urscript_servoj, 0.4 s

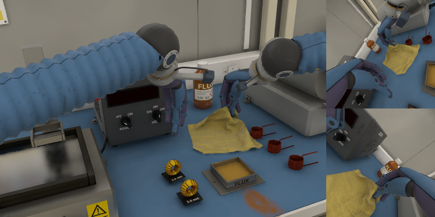R joints 110 43 -106 105 -131 55 -107, 854 -152 55, 21 4 -98, 97 12 21, 0, tips 14 39 143, 25 45 142, 5 48 143, -10 42 137. L joints 101 38 -86 105 70 -65 40, 775 46 98, 0 1 -100, -85 53 1, 30, tips 15 -19 145, 23 -64 142, 6 -64 142, -10 -65 138. Torso joints 228. Camera 144 291 463, 86 -29 -43, -35 -94 -5
servoj([1.9256, 0.7512, -1.8578, 1.8245, -2.2901, 0.9546, -1.8691]) # right
rq_move(255) # right
set_thumb([0.014, 0.039, 0.143]) # right
set_index([0.025, 0.045, 0.142]) # right
set_middle([0.005, 0.048, 0.143]) # right
set_ring([-0.010, 0.042, 0.137]) # right
servoj([1.7565, 0.6580, -1.4979, 1.8336, 1.2150, -1.1398, 0.6913]) # left
rq_move(190) # left
set_thumb([0.015, -0.019, 0.145]) # left
set_index([0.023, -0.064, 0.142]) # left
set_middle([0.006, -0.064, 0.142]) # left
set_ring([-0.010, -0.065, 0.138]) # left
set_torso([0.228])

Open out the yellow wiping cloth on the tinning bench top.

servoj([1.8921, 0.7335, -1.8509, 1.9176, -2.4890, 1.1122, -1.6482]) # right
set_thumb([0.017, 0.064, 0.138]) # right
set_index([0.020, 0.032, 0.135]) # right
set_middle([0.005, 0.038, 0.138]) # right
servoj([1.7575, 0.6555, -1.4977, 1.8309, 1.2181, -1.1424, 0.6897]) # left
